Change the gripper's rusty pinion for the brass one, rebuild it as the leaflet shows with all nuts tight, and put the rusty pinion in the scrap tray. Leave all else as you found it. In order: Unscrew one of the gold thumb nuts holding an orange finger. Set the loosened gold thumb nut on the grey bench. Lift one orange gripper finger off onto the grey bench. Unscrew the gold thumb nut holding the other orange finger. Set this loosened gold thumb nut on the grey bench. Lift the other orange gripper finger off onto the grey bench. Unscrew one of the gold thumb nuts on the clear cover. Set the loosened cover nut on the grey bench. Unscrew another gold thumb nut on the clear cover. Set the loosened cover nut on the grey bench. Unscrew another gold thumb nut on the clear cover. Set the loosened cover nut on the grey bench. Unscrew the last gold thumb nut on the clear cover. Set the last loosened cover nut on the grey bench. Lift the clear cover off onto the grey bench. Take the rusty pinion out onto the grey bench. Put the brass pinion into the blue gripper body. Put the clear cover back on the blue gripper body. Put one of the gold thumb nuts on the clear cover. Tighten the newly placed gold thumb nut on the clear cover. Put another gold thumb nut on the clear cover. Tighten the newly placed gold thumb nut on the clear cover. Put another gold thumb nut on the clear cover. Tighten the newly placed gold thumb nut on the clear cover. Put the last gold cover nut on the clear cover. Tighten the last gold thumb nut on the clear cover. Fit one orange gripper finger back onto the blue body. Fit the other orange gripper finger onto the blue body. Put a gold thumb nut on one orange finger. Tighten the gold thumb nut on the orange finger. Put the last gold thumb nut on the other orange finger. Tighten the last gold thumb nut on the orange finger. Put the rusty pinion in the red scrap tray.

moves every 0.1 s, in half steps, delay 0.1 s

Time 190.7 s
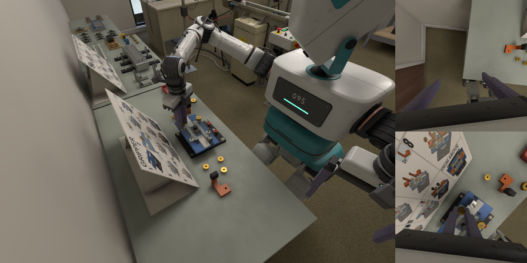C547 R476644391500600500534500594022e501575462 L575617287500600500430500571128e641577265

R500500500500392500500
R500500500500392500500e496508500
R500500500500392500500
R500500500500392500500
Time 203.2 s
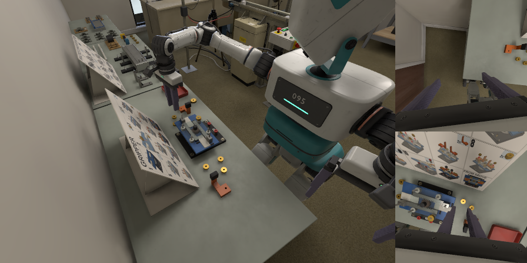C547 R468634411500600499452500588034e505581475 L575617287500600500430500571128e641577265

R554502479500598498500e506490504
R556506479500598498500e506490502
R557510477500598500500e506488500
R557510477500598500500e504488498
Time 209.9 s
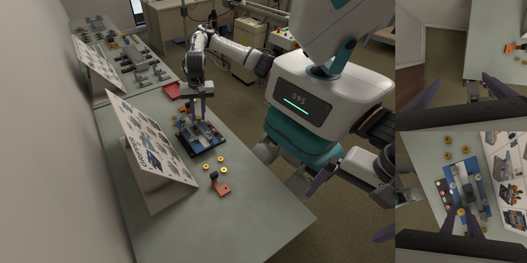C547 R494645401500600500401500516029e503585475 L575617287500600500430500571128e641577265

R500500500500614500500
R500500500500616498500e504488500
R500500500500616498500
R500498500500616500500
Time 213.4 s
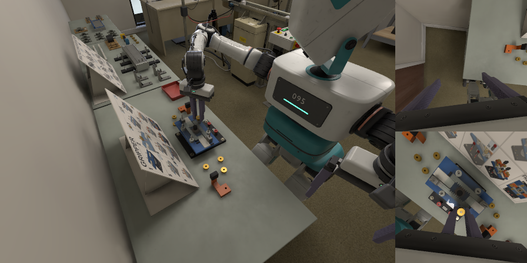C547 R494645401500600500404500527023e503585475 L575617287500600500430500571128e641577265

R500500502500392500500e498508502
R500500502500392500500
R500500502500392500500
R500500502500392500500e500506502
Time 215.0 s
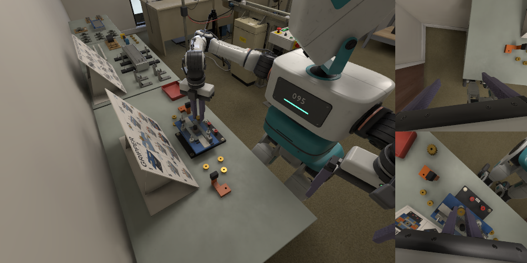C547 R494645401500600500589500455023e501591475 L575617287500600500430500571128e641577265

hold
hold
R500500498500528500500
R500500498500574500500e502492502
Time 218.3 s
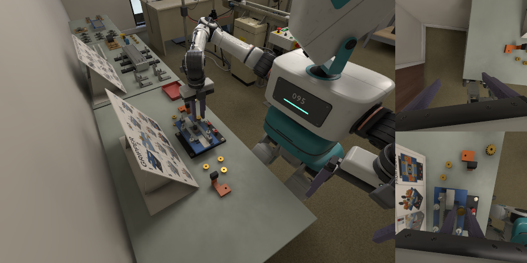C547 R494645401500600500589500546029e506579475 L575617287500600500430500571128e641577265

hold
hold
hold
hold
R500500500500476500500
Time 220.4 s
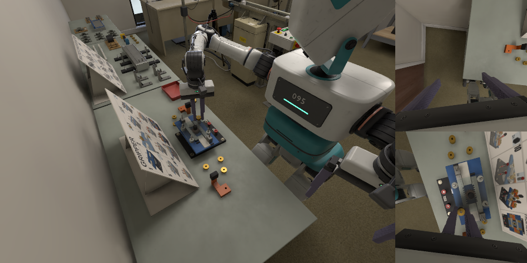C547 R494645401500600500405500468021e503586475 L575617287500600500430500571128e641577265

R500500500500392500500
R500500500500392500500e500504504
R500500500500392500500
R498500500500392500500
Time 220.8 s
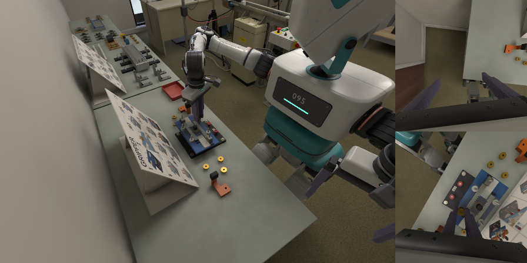C547 R494645401500600500459500409021e502587475 L575617287500600500430500571128e641577265

R498500500500392500500
R498500500500392500500e498508502
R498500500500392500500
R498500500500392500500e500502502
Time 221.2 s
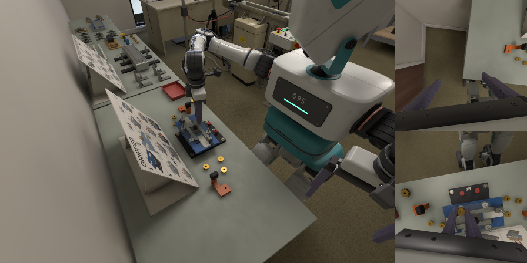C547 R494645401500600500539500408021e502590475 L575617287500600500430500571128e641577265

R498500500500392500500
R500500500500416500510
R500500500500460500507
hold
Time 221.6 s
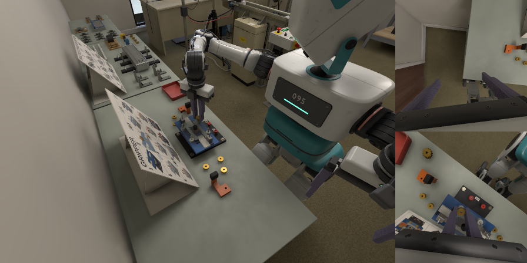C547 R494645401500600500588500453021e501591475 L575617287500600500430500571128e641577265

hold
hold
hold
R500500498498526500500
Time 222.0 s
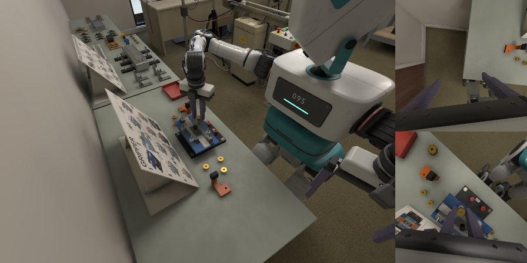C547 R494645401500600500589500453028e501591474 L575617287500600500430500571128e641577265

R500500498498574500500
R500500500500606500500e504488502
R500500502500616500500
R500498500500616500500
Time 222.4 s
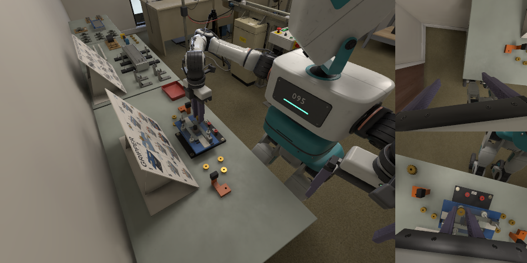C547 R494645401500600500538500408028e502589475 L575617287500600500430500571128e641577265

R500500500500616500500
R498500500500618500500e502490498
R500500500500618500500
R500500500500616498500e504486500
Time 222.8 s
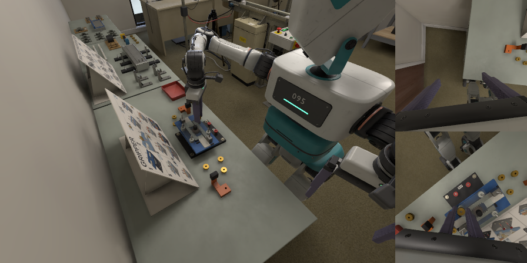C547 R494645401500600500452499412028e502588475 L575617287500600500430500571128e641577265

R500500500500616498500
R500500500500616500500
R500500500500616500500
R500500500500618500500e504488500
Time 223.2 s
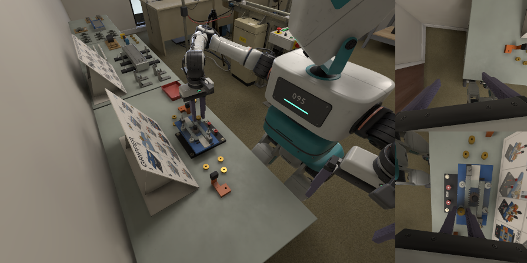C547 R494645401500600500402500481028e503586475 L575617287500600500430500571128e641577265

R500500500500618500500
R500500500500616500500
R500500500500616498500e504488500
R500500500500616498500
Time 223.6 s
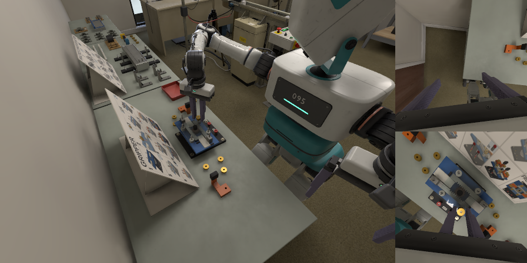C547 R494645401500600500423500564028e504584475 L575617287500600500430500571128e641577265

R500500500500616500500
R500500500500618500500e504488500
R500500500500618500500
R500498500500616500500
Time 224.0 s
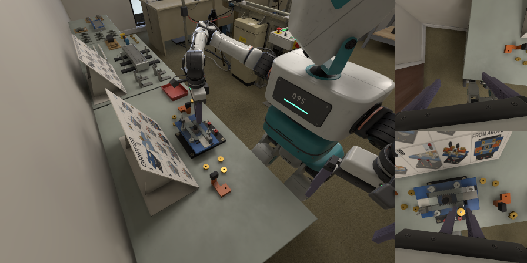C547 R494645401500600500501500600028e504581475 L575617287500600500430500571128e641577265

R500500500500616500500e506486500
R500500500500616500500
R502500500498616500500
R500500500498592500500
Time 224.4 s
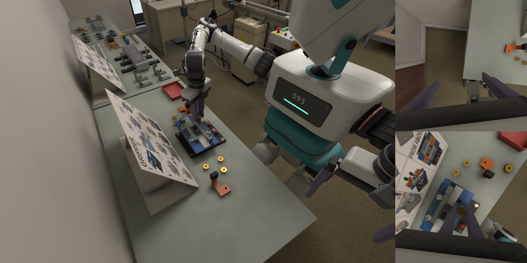C547 R494645401500600500578500563028e505579475 L575617287500600500430500571128e641577265

R500500500500544500500
hold
R500500500500500500500
hold
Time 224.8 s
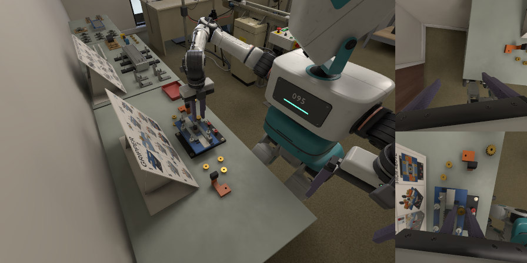C547 R494645401500600500589500546028e506579475 L575617287500600500430500571128e641577265

R500500500500500500472
hold
hold
hold
hold
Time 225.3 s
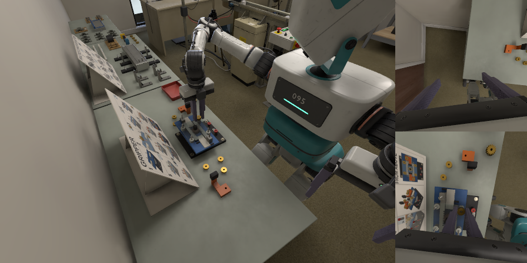C547 R494645401500600500589500546022e506579475 L575617287500600500430500571128e641577265

hold
R500500500500476500500
R500500500500432500500e500500500
R500500500500402500500
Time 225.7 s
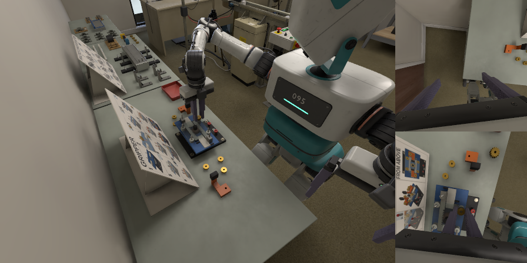C547 R494645401500600500575500566022e505579475 L575617287500600500430500571128e641577265

R500500500500394500500
R500500500500392500500
R500500500500392500500e496510500
R500500500500392500500
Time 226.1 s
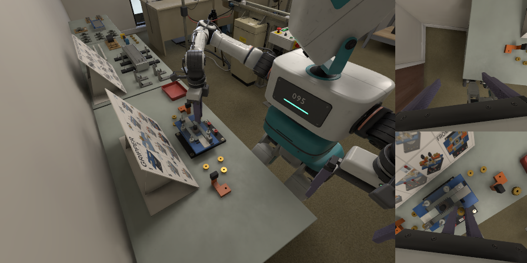C547 R494645401500600500504500600022e504582475 L575617287500600500430500571128e641577265

R498500500500392500500e498504498
R498500500500392500500
R500500500500392502500
R500500500500392502500
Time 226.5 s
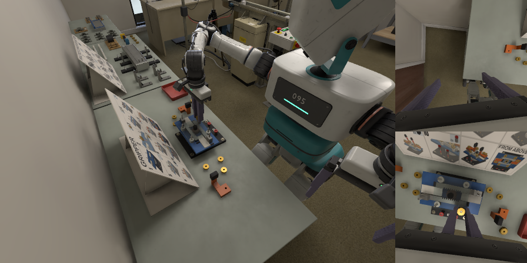C547 R494645401500600500430500571022e504584475 L575617287500600500430500571128e641577265

R500500500500392500500e498504498
R500500500500392500500
R500500500500392500500
R500500500500392500500
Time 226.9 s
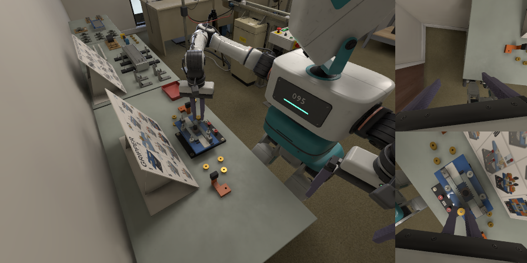C547 R494645401500600500400500497022e503586475 L575617287500600500430500571128e641577265

R500500500500392502500e498506500
R500500500500392500500
R500500500500392500500
R500500500500392500500e498506500
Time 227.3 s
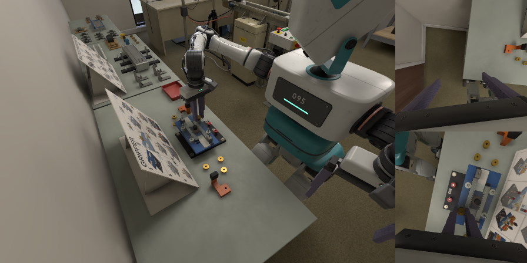C547 R494645401500600500434500425022e502588475 L575617287500600500430500571128e641577265

R500500500500392500500
R500500500500392500500
R500500500500392500500e500502502
R500500500500392500500
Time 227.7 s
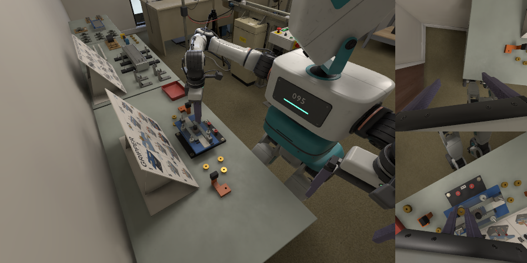C547 R494645401500600500510500400022e502589475 L575617287500600500430500571128e641577265

R500500500500392500500
R500500500500392500500
R500500500500392500500e500504504
R500500500500416500510
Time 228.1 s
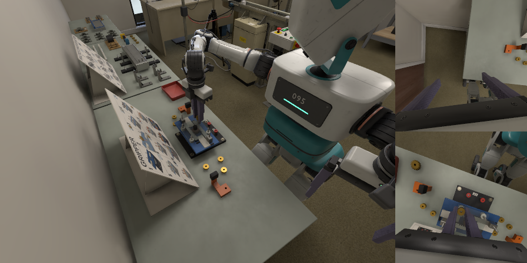C547 R494645401500600500579500439022e501590474 L575617287500600500430500571128e641577265

R500500500500460500506
hold
hold
hold
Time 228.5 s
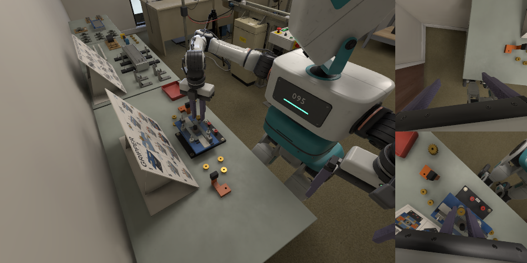C547 R494645401500600500589500454028e501590474 L575617287500600500430500571128e641577265

hold
R500500500500526500500
R500500500500574500500
R500500500500606500500e504490504
R500500500500616500500
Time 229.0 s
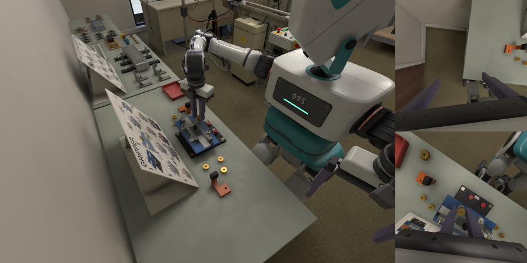C547 R494645401500600500566500425028e502589475 L575617287500600500430500571128e641577265

R500500500500616500500
R500500500500616500500
R500500500500616500500e504490504
R500500500500618500500
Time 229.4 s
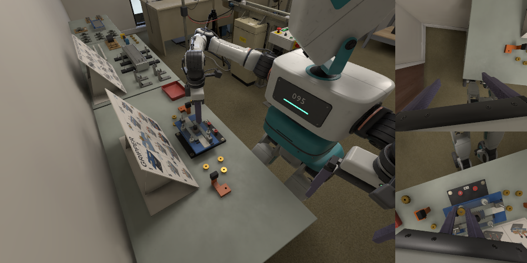C547 R494645401500600500485500401028e502588475 L575617287500600500430500571128e641577265

R500500500500618500500
R500500500500616500500e504488500
R500500500500616500500
R500500500500616500500
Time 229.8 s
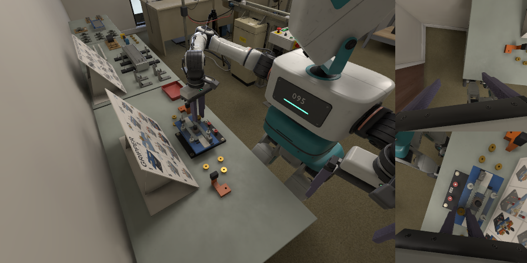C547 R494645401500600500414500449028e503586475 L575617287500600500430500571128e641577265

R500500500500618500500e502492500
R500500500500618500500
R500500500500616498500e504488500
R500500500500616498500
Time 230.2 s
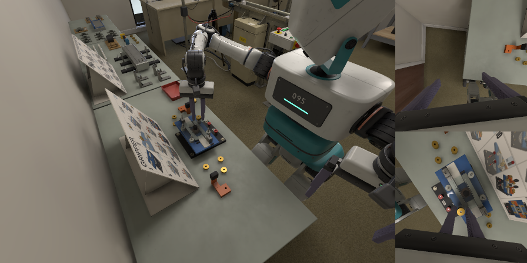C547 R494645401500600500406500535028e503584475 L575617287500600500430500571128e641577265

R500498500500616500500
R500500500500616500500e504488500
R500500500500618500500
R500500500500618500500
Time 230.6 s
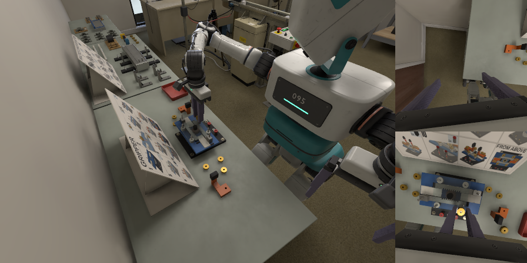C547 R494645401500600500468500595028e504582475 L575617287500600500430500571128e641577265

R500500500500616500500e506486500
R500500500500616500500
R500500500498618500500
R500500500498618500500e506490502
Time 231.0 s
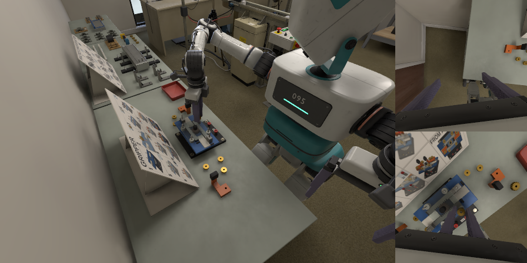C547 R494645401500600500553500585028e505580475 L575617287500600500430500571128e641577265

R500500500500590500500
R500500500500542500500
R500500500
R500500500500500500500
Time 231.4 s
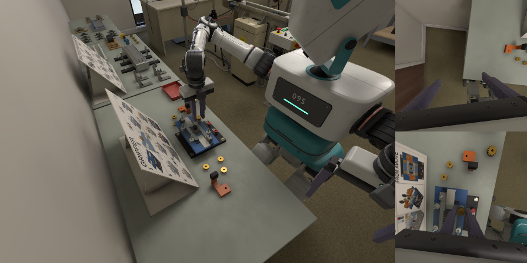C547 R494645401500600500588500547028e506578475 L575617287500600500430500571128e641577265

hold
R500500500500500500472
hold
hold
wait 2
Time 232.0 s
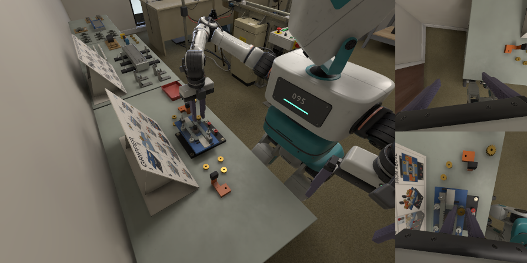C547 R494645401500600500588500547023e506578475 L575617287500600500430500571128e641577265

hold
R500500500500474500500
R500500500500430500500
R500500500500400500500e496508500
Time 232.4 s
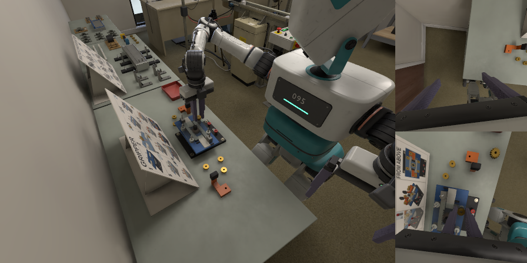C547 R494645401500600500574500567023e505580475 L575617287500600500430500571128e641577265

R500500500500390500500
R500500500500390500500
R500500500500390500500e496510498
R500500500500390500500
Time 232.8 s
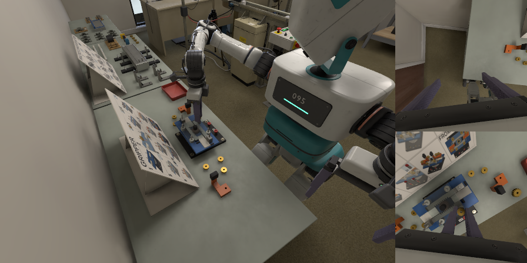C547 R494645401500600500490500600023e504582475 L575617287500600500430500571128e641577265

R500500500500388500500
R500500500500388500500e498504500
R500500500500390500500
R500500500500390500500
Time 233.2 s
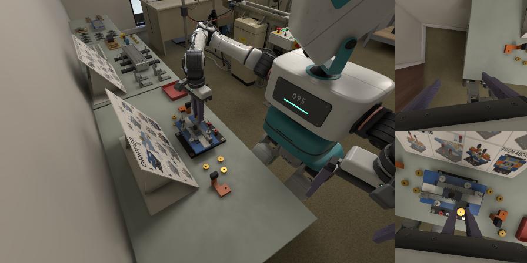C547 R494645401500600500426500567023e504583475 L575617287500600500430500571128e641577265

R500500500500388500500
R500500500500388502500e498506500
R500500500500390502500
R500500500500390500500
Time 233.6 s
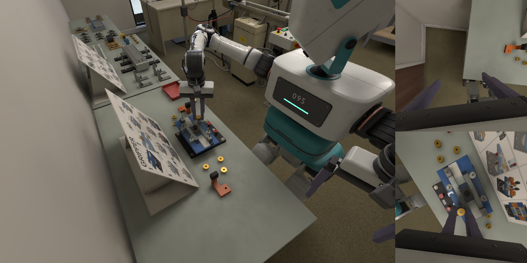C547 R494645401500600500401500490023e503586475 L575617287500600500430500571128e641577265

R500500500500388500500e498506500
R500500500500388500500
R500500500500390500500
R500500500500390500500e500504504
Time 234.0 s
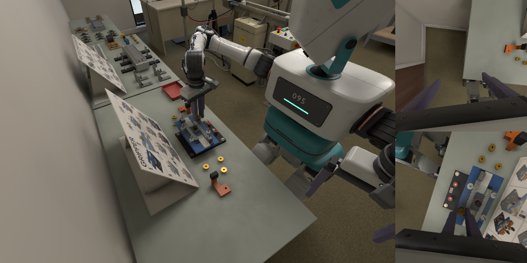C547 R494645401500600500442500419023e502588475 L575617287500600500430500571128e641577265

R500500500500390500500
R500500500500390500500
R500500500500388500500
R500498500498388500500e500506502
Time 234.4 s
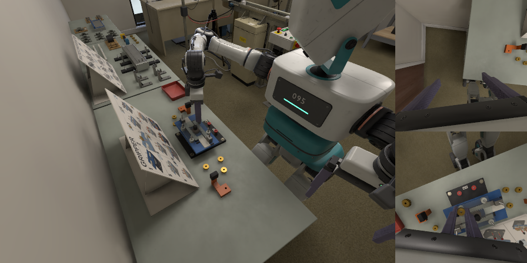C547 R494645401500600500522500402023e502589474 L575617287500600500430500571128e641577265

R500496500500386500500
R500494500500386500500
R500496500500386500500e498506500
R498496500500412500500
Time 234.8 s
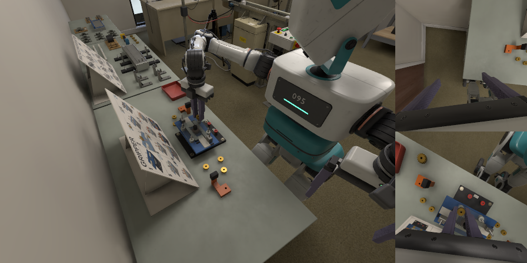C547 R494644401500600500588500453023e501590474 L575617287500600500430500571128e641577265

R500498500500456500500
R500500500
hold
hold
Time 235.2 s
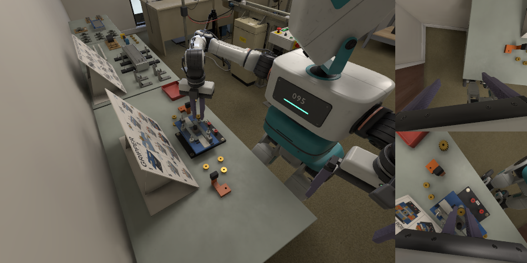C547 R494643401500600500596500471023e501591474 L575617287500600500430500571128e641577265

R500488500
R500478500
R500470500
R500468502500506500500
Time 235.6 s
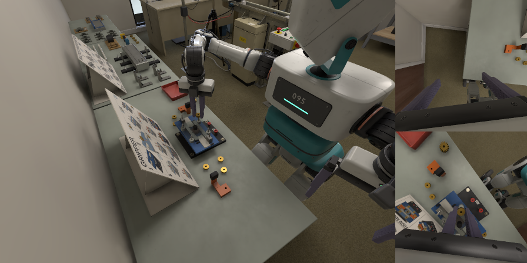C547 R494639401500600500596500471023e501589474 L575617287500600500430500571128e641577265

R490476516500536500500e508488508
R479484530500570500500e514494522
R473496539500590500500e515502528
R471506541502598500500e515508530
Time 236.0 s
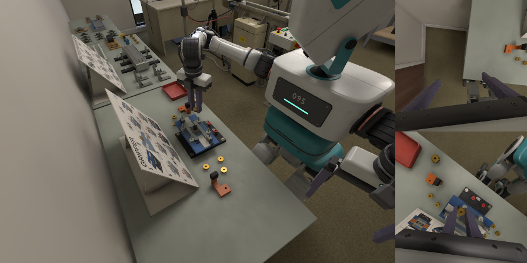C547 R490636406500600500573500432023e504588478 L575617287500600500430500571128e641577265

R471514541502600500500e515510530
R469520541500600500500e515514528
R471522539500600500500e515516528
R473524539500600500500e515516526
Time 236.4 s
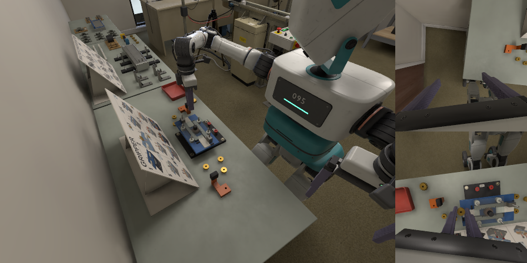C547 R483640415501600500505500400023e507591484 L575617287500600500430500571128e641577265

R477530534502600500500e514514522
R483538524502600500500e510514516
R490544512502600502500e508514514
R496550506500600502500e506514510
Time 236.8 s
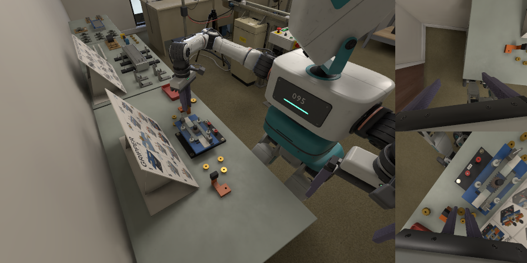C547 R480648421500600500435500424023e509595488 L575617287500600500430500571128e641577265

R498554502500600500500e504514508
R498552502500596500500e504514508
R500542500500580500500e502510504
R500532500500560500500e502506504
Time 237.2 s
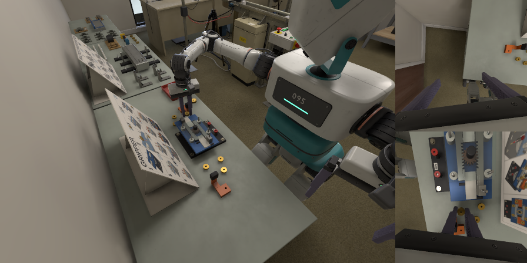C547 R479659421500600500401500484023e510597489 L575617287500600500430500571128e641577265

R500524500500532500500
R500520500500510500500
R500518500
R500516500498500500511
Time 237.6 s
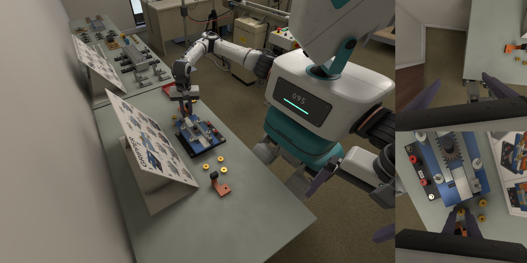C547 R479664421500600500400500498023e510598490 L575617287500600500430500571128e641577265

R500510500
R500504502500500500500
hold
R500500500
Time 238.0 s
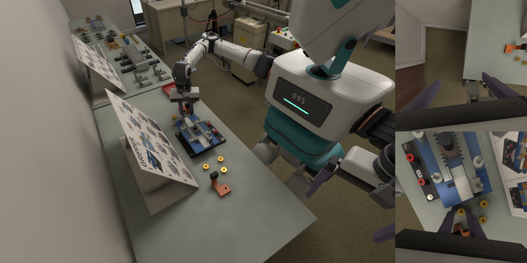C547 R479665421500600500400500498034e510599490 L575617287500600500430500571128e641577265

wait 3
R500480500
R500464500
R500470500
R500482500500498500500
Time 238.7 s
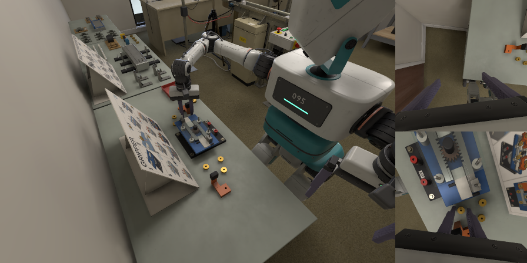C547 R479660421500600500400500498034e510598490 L575617287500600500430500571128e641577265

R500464498500492500500
R502436494500484500500
R504422486500478500500
R509420474502474500500e485464472
